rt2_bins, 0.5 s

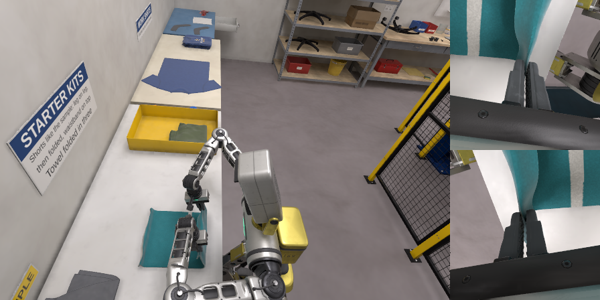R 279 -219 918, -27 0 -96, 96 0 -27, 6. L 281 -6 918, -27 1 -96, -96 -1 27, 4. Base. Camera 295 496 2010, -9 -72 -68, -99 3 11

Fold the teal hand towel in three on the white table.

0 153 128 102 127 130 128 239 153 128 102 128 128 128 252 128 128 128
